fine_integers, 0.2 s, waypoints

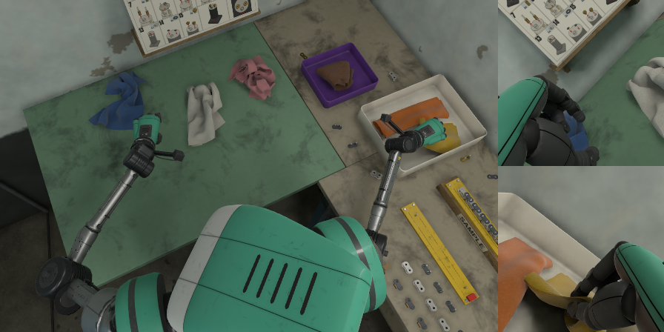R 383 -741 876, 11 -52 -85, 17 -83 53, 0, tips 14 36 126, 17 52 126, 6 45 66, -10 42 59, -22 41 53. L 601 126 977, 40 -10 -91, -88 23 -42, 20, tips 15 -23 124, 15 -71 125, 6 -43 74, -10 -40 66, -21 -39 60. Base. Camera -34 20 2042, 37 -11 -92, -29 -96 0
38291,-74062,87621,25756,2622,792,0,1442,3633,12561,1678,5195,12573,631,4456,6627,-1008,4179,5902,-2168,4085,5339,60065,12633,97686,-17309,22468,-4871,1950,1482,-2278,12411,1509,-7136,12517,633,-4320,7419,-997,-3979,6629,-2104,-3888,5978,0,0,0

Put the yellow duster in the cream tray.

38107,-73043,86934,25747,2616,791,30,1521,4793,12234,1786,4435,12334,632,4455,6578,-1017,4191,5838,-2097,4092,5279,60053,12636,97692,-17311,22468,-4880,1961,1504,-2341,12416,1460,-7083,12515,627,-4312,7418,-1001,-3987,6625,-2077,-3880,5983,3,-9,0
